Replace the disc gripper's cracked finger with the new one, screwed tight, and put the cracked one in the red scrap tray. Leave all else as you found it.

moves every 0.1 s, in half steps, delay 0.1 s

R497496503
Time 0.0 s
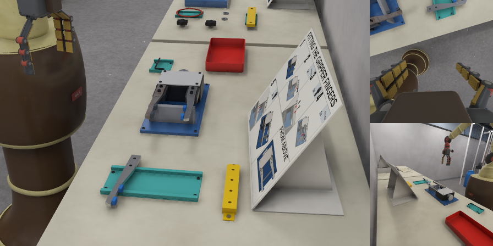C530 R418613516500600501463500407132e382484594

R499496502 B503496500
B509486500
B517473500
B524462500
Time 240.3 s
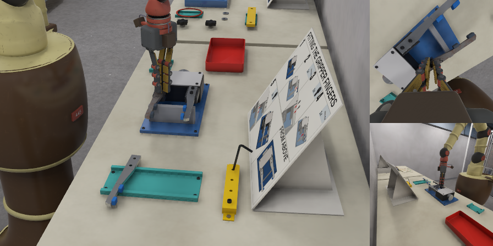C530 R480650561499600501436500423008e421496578

R497498503500428500500
R497498503500426500500
R497498503500426500500
R496498502501428498500
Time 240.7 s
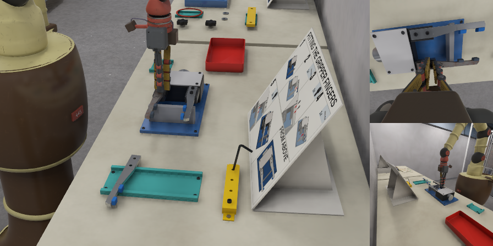C530 R480650562499600501485500401008e421496578

R496498502501428498500
R496498502500426500500
R496498499500426500500
R496498499500428500500
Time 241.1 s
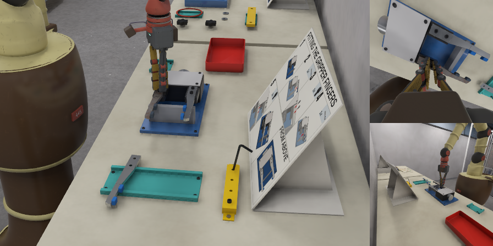C530 R480650563499600500539501408008e421496579

R494500501500428500500
R494500501500426500500
R496500499500426500500
R496498499500428500500
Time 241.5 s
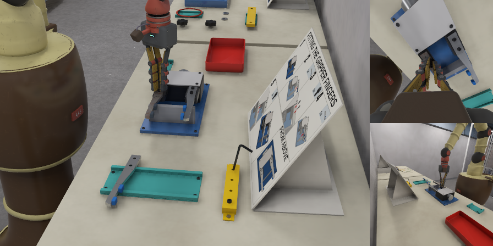C530 R479650564499600500581501442008e421496579

R494498498501428498500
R494498498500426497500
R494498498498426499500
R495498496500426500500
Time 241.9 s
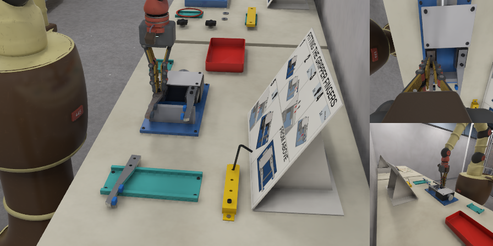C530 R479650564499600500600501492008e420496579

R495498496500428500500
R495498496498428499500
R495498496498426499500
R498498496500428500500
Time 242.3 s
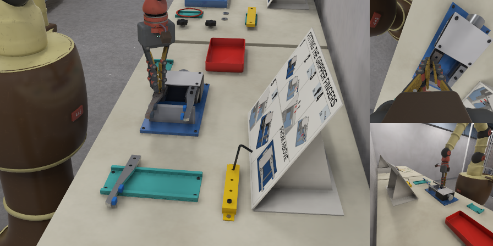C530 R478650564499600500589501545008e420496579

R498498496501436498500
R498498496501446498500
R498498496500460500500
R500500497498472499500
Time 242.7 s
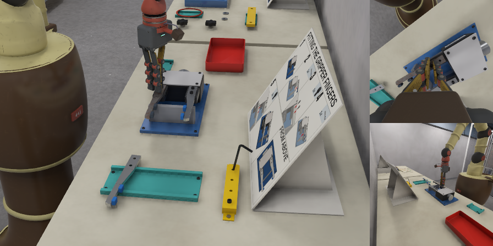C530 R477650563499600500558500581008e419496579

R500500497498484499500
hold
hold
R498498499500500500500
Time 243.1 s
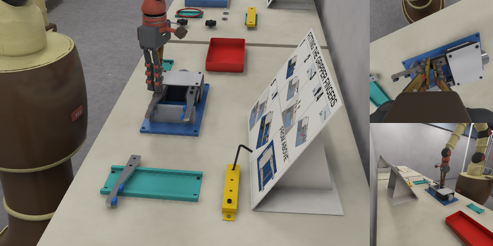C530 R477650563499600499546501589008e419496579

hold
hold
hold
R497496500500500500500
hold
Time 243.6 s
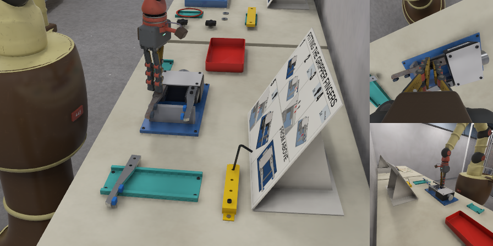C530 R477650563499600499546501589008e419496579

hold
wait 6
R498498499500500500506
R498498499501502498500
hold
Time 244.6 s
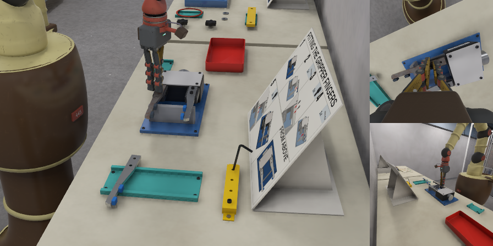C530 R477650563499600499546501589008e419496579

R498500499
hold
R497498497
hold
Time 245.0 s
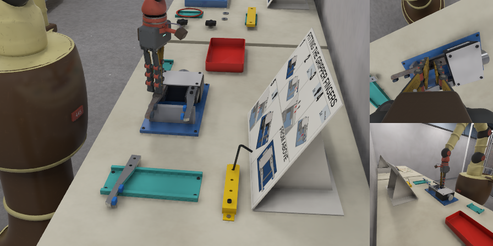C530 R477651563499600500546501589014e420496579

hold
R498498499500508500500
R500498500500520500500
R499496502498536499500
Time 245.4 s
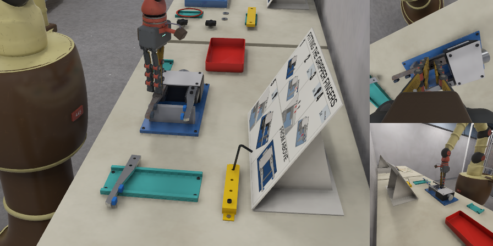C530 R477651563499600500550501587014e419496579

R499496502498552499500
R500496500501568498500
R502498501501584498500
R503498503500592500500
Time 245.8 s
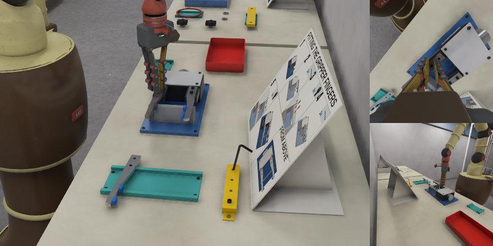C530 R478650563500600500577501564014e419496579

R502498501500596500500
R503498500500596500500
R503496497500596500500
R503496497500596500500
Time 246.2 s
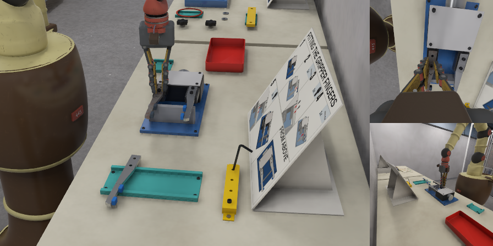C530 R479651564499600500600501490014e420496579

R503496497500596500500
R500498497500596500500
R501498496500596500500
R499496494500596500500
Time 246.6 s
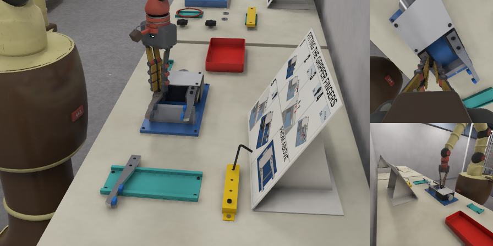C530 R479651563499600500568501427014e421496579

R499496494500596500500
R498496496500596500500
R498498496500596500500
R497496495500596500500
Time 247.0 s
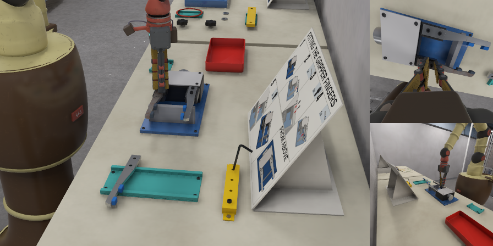C530 R480650562499600500504500400014e421496579

R495496493500596500500
R495496493500596500500
R495498496500596500500
R494498498500596500500
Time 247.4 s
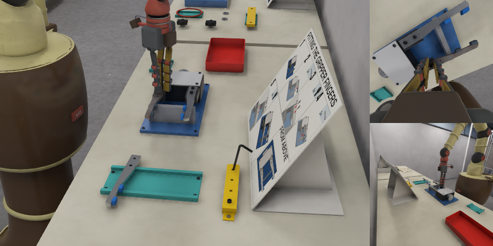C530 R479650561500600501437500422014e421496578

R494498498500596500500
R493498496500596500500
R491498498500596500500
R491498498500596500500
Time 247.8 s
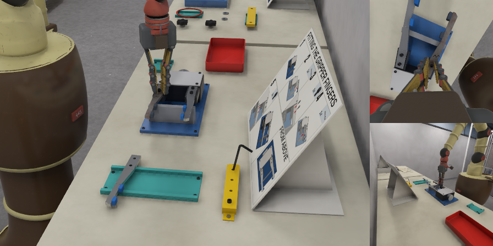C530 R479651561500600501401500483014e421496578

R493496499500596500500
R494496501500596500500
R494496501498596499500
R494496501498596499500
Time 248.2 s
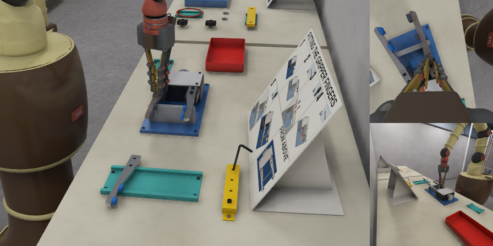C530 R478651561500600501415500552014e420496578

R493498502500596500500
R495498503500590500500
R495498503500578500500
R497496503500564500500
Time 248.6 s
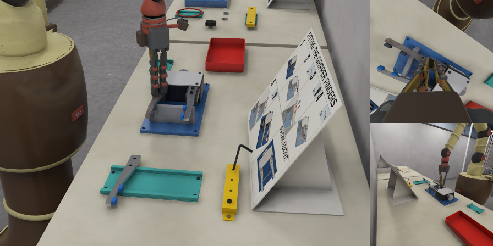C530 R477651562500600500467500594014e419496578

R496496502500548500500
R497496500500530500500
R497498500500514500500
hold
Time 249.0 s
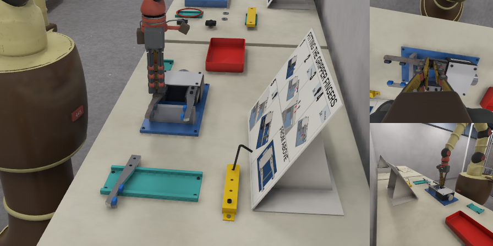C530 R477650562500600500498500600014e419496579

hold
R498496499
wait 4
R497496500500500500493
hold
hold
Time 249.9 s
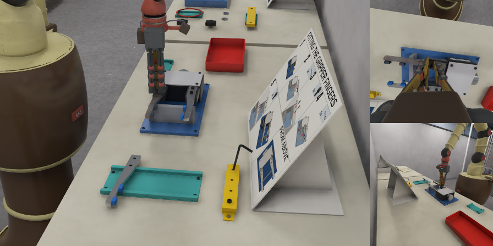C530 R477650562500600500498500600014e419496579

hold
hold
hold
hold
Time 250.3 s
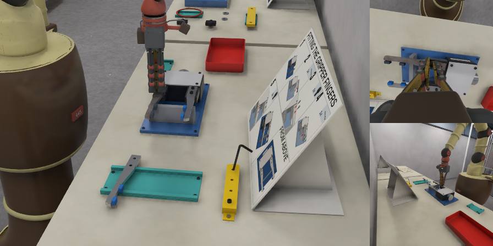C530 R477650562500600499498501600009e419496579

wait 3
R497498497501498498500
R497498497501490498500
R497498497500478500500
R497498497500464500500
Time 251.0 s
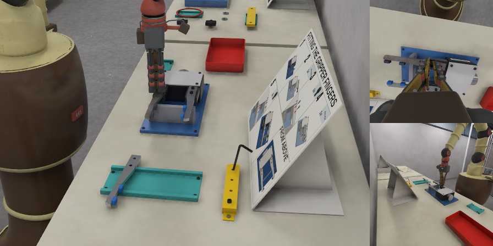C530 R477650562500600500495500600009e419495579

R498498496500452500500
R498498496500440500500
R500498497500432500500
R500498497500428500500
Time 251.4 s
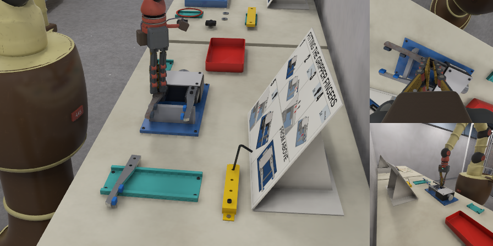C530 R477650562500600500461500592009e419496578

R500498497500428500500
R500498497500428500500
R500498497500426500500
R500498497501426498500
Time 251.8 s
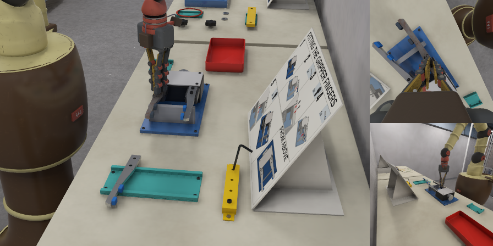C530 R478650561500600500419500559009e420496578

R500498497501428498500
R501498498500428500500
R501498498500426500500
R501498498500426500500
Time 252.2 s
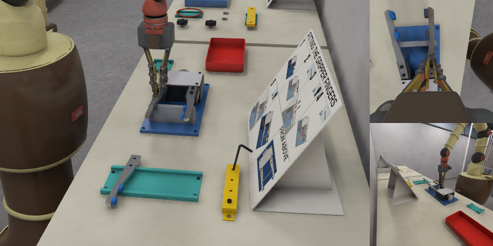C530 R478650561500600500400500509009e420496578

R502498501500428500500
R502498501500428500500
R502498501500426500500
R502498501500426500500
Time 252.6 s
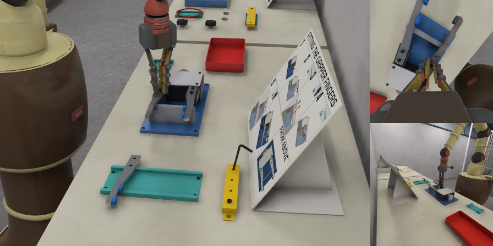C530 R479650561500600500410500456009e420496578

R502498501500428500500
R500498503501428498500
R500498503501426498500
R500498503500426500500
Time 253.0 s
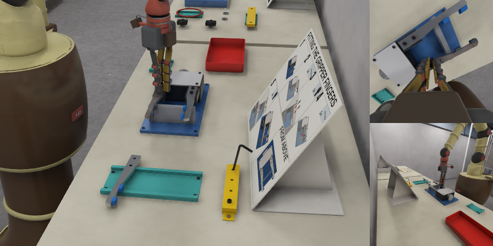C530 R480650562500600500447500415009e421496578

R499498502500428500500
R497498503500428500500
R497498503500428500500
R496498502500426500500
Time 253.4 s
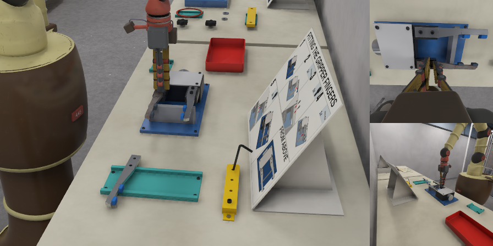C530 R480650562499600500492500400009e421496579

R496498502503426500500
R494498501503428500500
R494498501500428500500
R494498501500426500500
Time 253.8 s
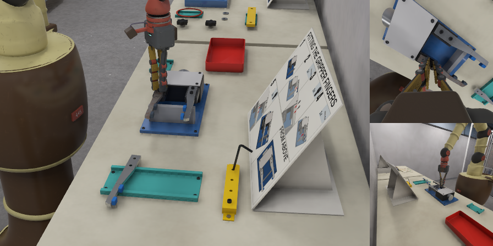C530 R480650563499600501551501414009e421496579

R494498501500426500500
R494498501500428500500
R493498499500428500500
R493498499500426500500
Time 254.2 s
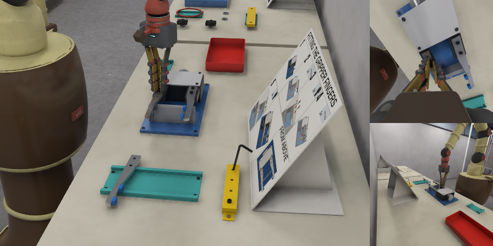C530 R479650564499600500588501453009e420496579

R493498499500426500500
R493498499500428500500
R494498498500428500500
R494498498500426500500
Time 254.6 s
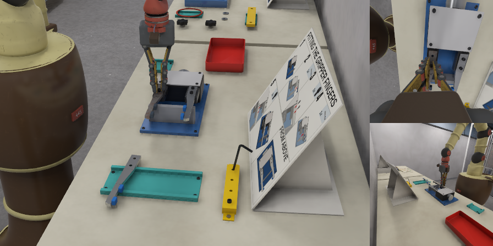C530 R478650564499600500600501499009e420496579

R494498498500426500500
R494498498501428498500
R494498498501430498500
R495498496500436500500
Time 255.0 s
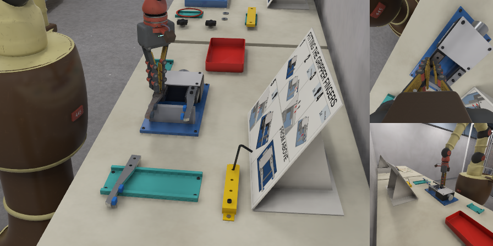C530 R478650564499600500586501552009e419495579

R495498496500446500500
R497498497500458500500
R497498497500470500500
R497498497500484500500
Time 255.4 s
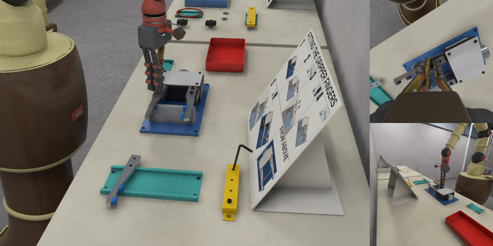C530 R477650563500600500553500585009e419495579

hold
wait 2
R498496499
R498494499
R498492499
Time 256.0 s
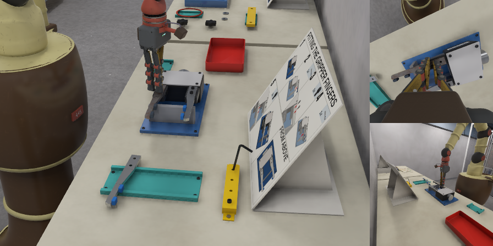C530 R477650563500600500546500589009e419495579

R498490499
R498486499
R498496499
hold
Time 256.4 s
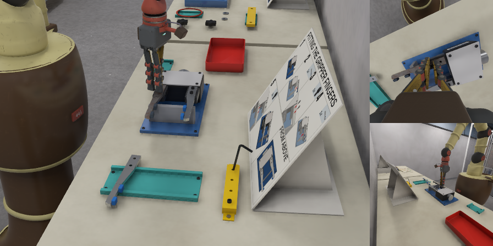C530 R477650563499600500546500589009e419495579

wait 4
R498500499500500500505
hold
hold
hold
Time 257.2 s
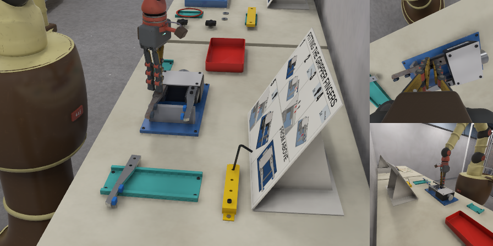C530 R477650563499600500546500589009e419495579

hold
hold
hold
hold
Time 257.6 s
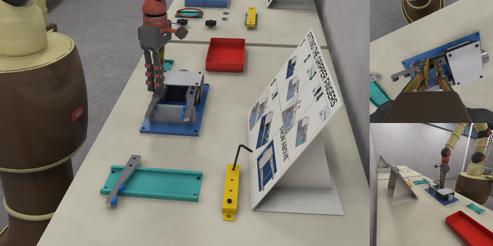C530 R478650563499600500546501589014e419496579

R498496499500504500500
R498498499500516500500
R499498502500532500500
R499498502498550499500
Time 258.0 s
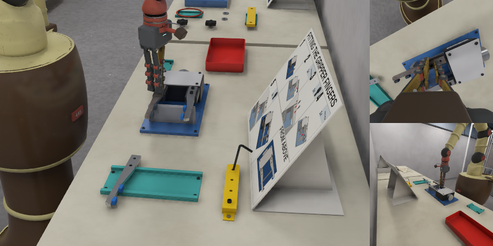C530 R478650563499600500554501584014e419496579

R499498502498566499500
R499498502500580500500
R502498501500590500500
R503498500500594500500
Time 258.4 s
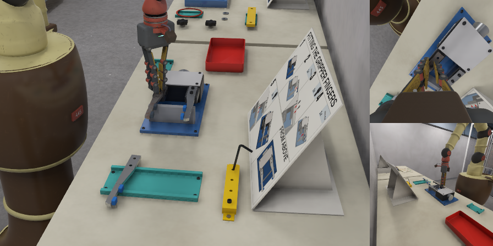C530 R478650564499600499589501546014e420496579

R503498500500594500500
R503498500500594500500
R504498498500596500500
R503498497498596499500
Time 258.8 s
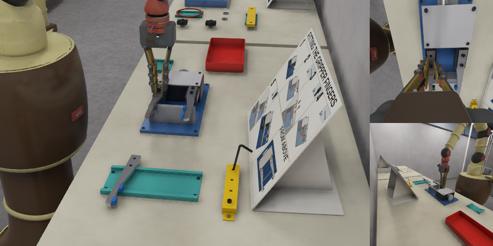C530 R479651564499600500597501478014e421496579

R501496496498594499500
R500496497500594500500
R501496496500594500500
R499498494500596500500
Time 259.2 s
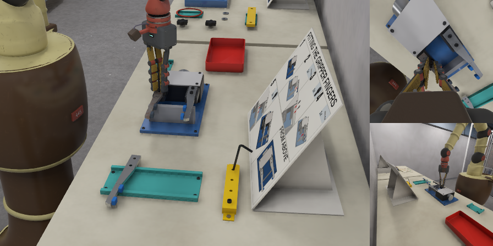C530 R480650563499600500559501420014e421496579

R498498493500596500500
R497498495500594500500
R497498495500594500500
R497498495500594500500
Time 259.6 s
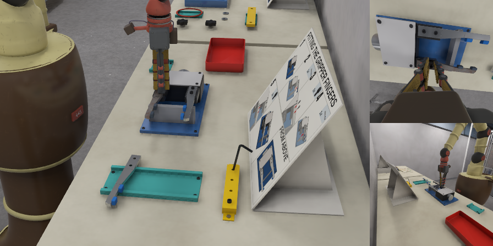C530 R480651562499600500493500400014e421496579

R495496493500596500500
R494496495500596500500
R495496496498594499500
R494498498498594499500
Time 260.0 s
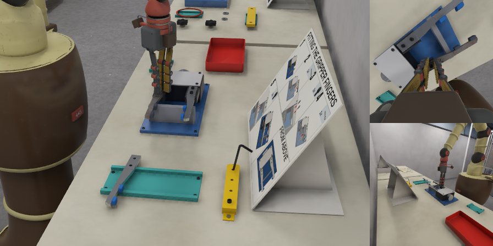C530 R479651561499600501429500429014e421496578

R494498498500594500500
R493498496500594500500
R493496496500596500500
R493496499500596500500
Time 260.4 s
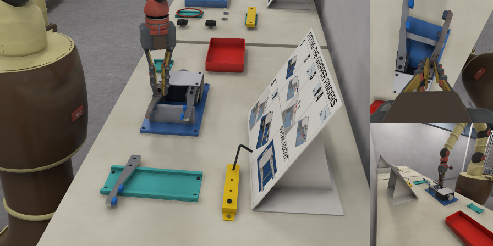C530 R479651561500600500400500492014e421496578

R493496499500592500500
R494498501500580500500
R494498501500566500500
R496498502500550500500
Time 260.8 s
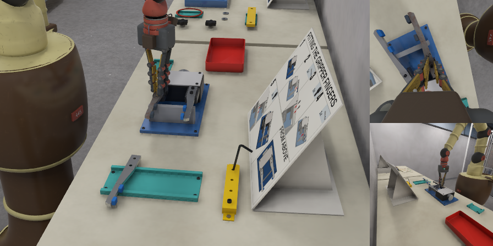C530 R478651561500600500415500553014e420496578

R496496502498534499500
R497496500498516499500
hold
hold
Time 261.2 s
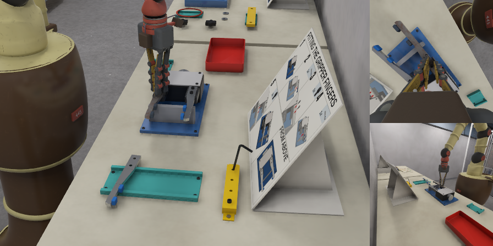C530 R478651561500600500428500570014e420496578

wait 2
R497494497
R496494499500500500493
R496494499
hold
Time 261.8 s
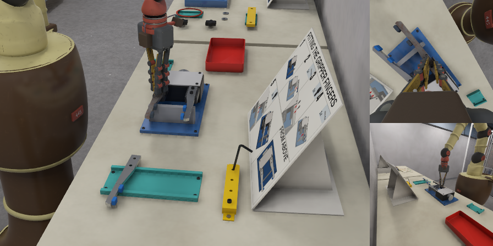C530 R477650561500600500428500570014e419496578

hold
hold
hold
hold
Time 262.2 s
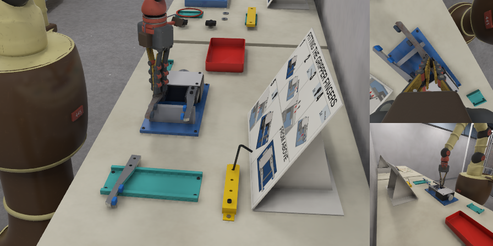C530 R477650561500600500428500570008e419496578

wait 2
R498498499501490498500
R498498499501478498500
R498498499500464500500
R500498497500452500500
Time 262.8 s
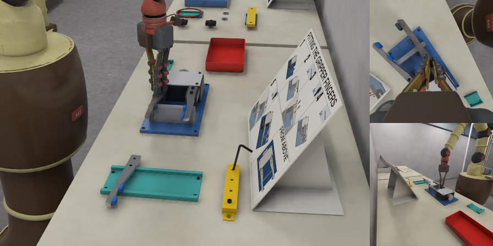C530 R478650561501600500423500564008e419496578

R500498497500440500500
R501498498500432500500
R501498498500428500500
R501498498500426500500
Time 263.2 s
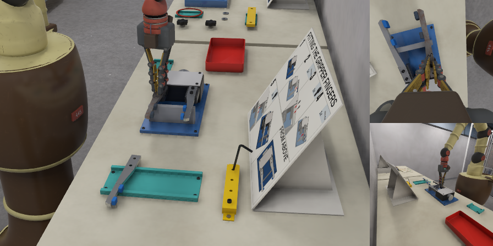C530 R478650561500600500403500526008e420496578

R501498498500426500500
R500498500500426500500
R500498500501426498500
R500498500501426498500
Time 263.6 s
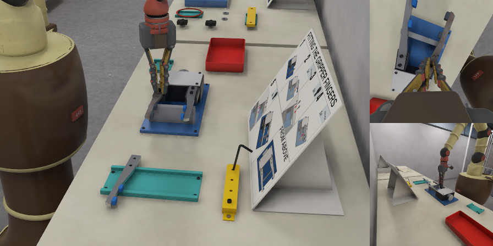C530 R479650561500600500404500471008e420496578

R500498500500426500500
R499498502500426500500
R499498502500426500500
R500498503500426500500
